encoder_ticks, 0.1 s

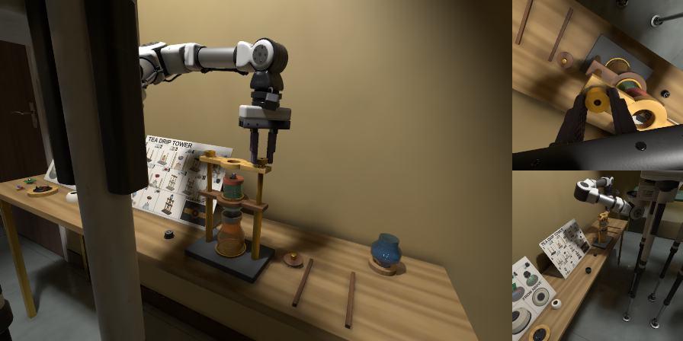R joints -27 109 74 134 66 88 -144, 472 -227 302, 0 0 -100, -58 82 0, 29. Torso joints 659. Base. Camera -72 -369 432, 92 26 -28, 29 -96 6
1736,3288,2894,3569,2795,3046,414,29,659,0,0,2048

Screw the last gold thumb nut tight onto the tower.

1737,3286,2894,3569,2796,3047,425,16,659,0,0,2048
